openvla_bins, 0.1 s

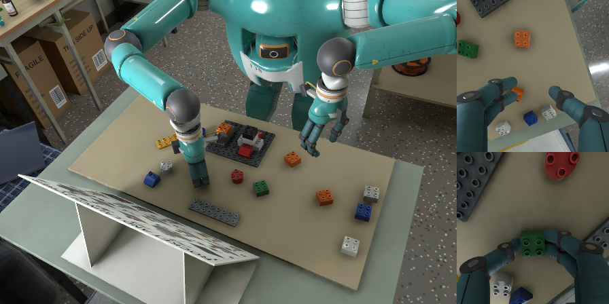R -76 57 970, 8 66 75, 25 71 -66, 27, tips 0 -23 145, 12 21 146, -12 22 146. L 221 -22 875, 8 66 75, 84 -45 31, 44, tips 0 31 146, 12 -30 147, -12 -30 147. Base. Camera 784, -8 -66 -75

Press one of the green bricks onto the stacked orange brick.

128 127 127 128 128 128 25 128 128 128 128 128 128 128 128 128 128 128 128 128 128 128 89 128 128 128 128 128 128 128 128 128 128 128 128
